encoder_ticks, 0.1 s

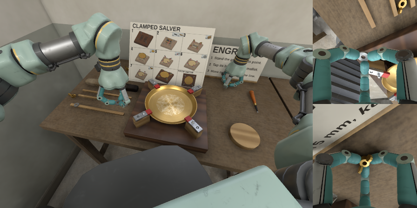R joints 93 62 -104 59 -113 97 -33, 514 -576 800, 0 0 -100, -100 0 0, 15, tips 0 -17 133, 14 8 133, -12 7 133. L joints 95 13 -83 94 -125 128 7, 452 15 917, -11 6 -99, 86 -49 -12, 17, tips 0 14 132, 17 -9 132, -13 -8 133. Torso joints 252. Base. Head -17 49. Camera 100 -25 1285, 63 -19 -76, -30 -95 0
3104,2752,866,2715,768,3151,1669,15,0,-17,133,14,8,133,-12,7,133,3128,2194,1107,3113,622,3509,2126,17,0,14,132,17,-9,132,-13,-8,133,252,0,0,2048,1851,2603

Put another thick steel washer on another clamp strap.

3108,2752,865,2714,766,3155,1667,0,0,-12,131,8,4,130,-8,4,130,3114,2086,1135,3109,622,3546,2215,1,0,11,130,14,-7,130,-9,-4,130,250,0,0,2048,1853,2603
